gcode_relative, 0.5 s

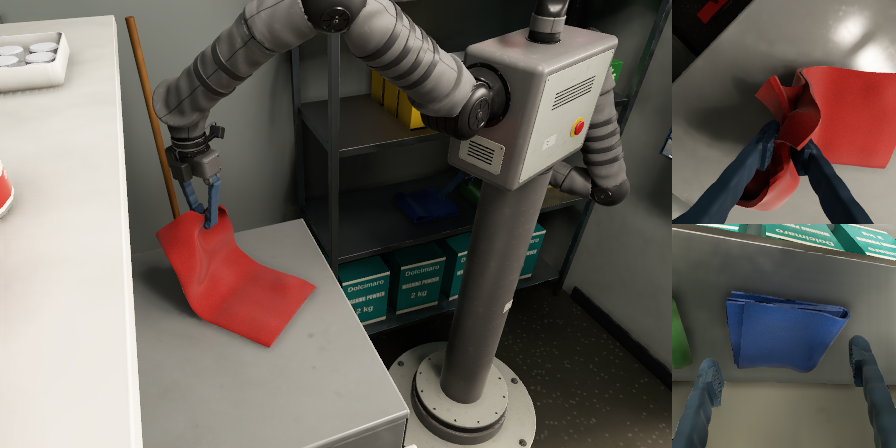R 325 -241 142, 48 0 -88, 0 100 0, 124. L 301 676 455, -1 -1 -100, -94 -35 1, 7. Camera -480 994 1037, 61 -52 -60, -65 -76 0

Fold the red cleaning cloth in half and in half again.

T2 G91 G1 X12.1 Y5.6 Z-17.4 A0.0 B0.0 C0.0 S7.2
